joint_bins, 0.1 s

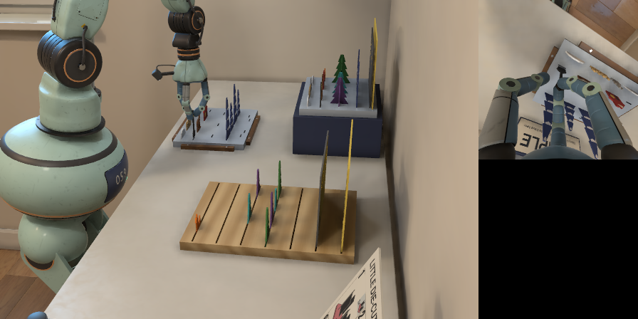R joints -47 14 138 -21 27 -22, 208 218 97, 2 -8 -100, 3 100 -8, 10, tips 0 -24 146, 6 4 145, -7 5 145. Torso joints 282. Base. Camera 629 -1349 712, -17 89 -43, 98 17 -3

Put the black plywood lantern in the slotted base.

128 128 128 128 128 128 30 128 128 128 128 128 128 128 128 128 128 128 128 128
